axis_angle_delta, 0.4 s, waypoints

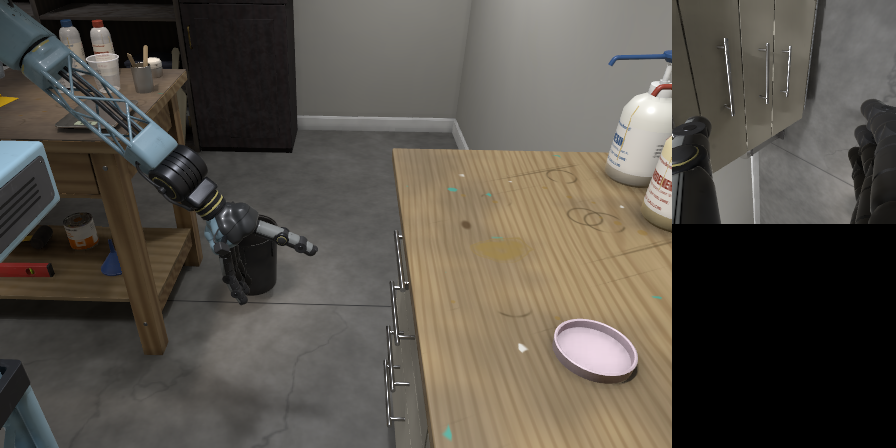R 501 -317 763, 0 -60 -80, 0 80 -60, 152, tips 0 -93 176, 30 90 178, 0 91 178, -30 91 178. Camera -374 -472 1443, 84 2 -54, 3 -100 1

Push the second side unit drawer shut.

done
